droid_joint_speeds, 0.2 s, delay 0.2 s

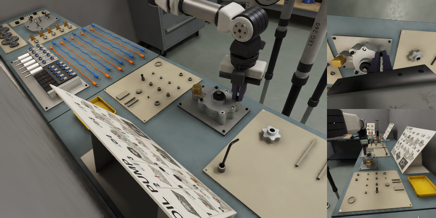R joints 34 96 -89 134 -84 87 -108, 526 192 66, -1 0 -100, -48 88 1, 9. Torso joints 574. Base. Camera 923 521 527, -28 -65 -71, -85 51 -13

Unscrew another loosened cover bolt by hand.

[0.01, -0.03, 0.02, 0.02, -0.01, 0.04, -1.20, 0.95, 0.000, 0.000, 0.000, 0.00]
